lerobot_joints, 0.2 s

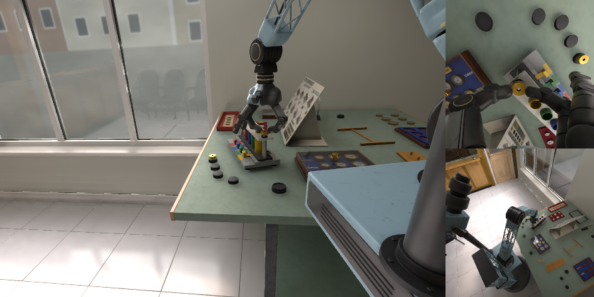R joints -14 27 6 112 -4 40 -30, 628 194 145, 0 0 -100, 62 79 0, 22, tips 0 -25 158, 30 104 172, 0 20 160, -30 101 173. Torso joints 530. Base. Camera -233 431 441, 92 -9 -38, -11 -99 -5
{"j1.pos": -14.2, "j2.pos": 27.3, "j3.pos": 5.6, "j4.pos": 112.2, "j5.pos": -3.7, "j6.pos": 40.5, "j7.pos": -29.9, "grip.pos": 14, "thumb_x.pos": 0.0, "thumb_y.pos": -25.1, "thumb_z.pos": 158.0, "index_x.pos": 30.3, "index_y.pos": 103.6, "index_z.pos": 172.3, "middle_x.pos": 0.0, "middle_y.pos": 20.1, "middle_z.pos": 160.2, "ring_x.pos": -30.3, "ring_y.pos": 100.5, "ring_z.pos": 173.5, "t1.pos": 529.9, "forward.pos": 0.0, "left.pos": 0.0, "turn_left.pos": 0.0}

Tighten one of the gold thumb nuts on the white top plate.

{"j1.pos": -10.9, "j2.pos": 27.6, "j3.pos": 9.7, "j4.pos": 112.2, "j5.pos": -6.6, "j6.pos": 40.6, "j7.pos": -43.0, "grip.pos": 16, "thumb_x.pos": 0.0, "thumb_y.pos": -26.0, "thumb_z.pos": 158.0, "index_x.pos": 30.3, "index_y.pos": 105.7, "index_z.pos": 171.0, "middle_x.pos": 0.0, "middle_y.pos": 21.1, "middle_z.pos": 160.1, "ring_x.pos": -30.3, "ring_y.pos": 102.8, "ring_z.pos": 172.3, "t1.pos": 529.8, "forward.pos": 0.0, "left.pos": 0.0, "turn_left.pos": 0.0}
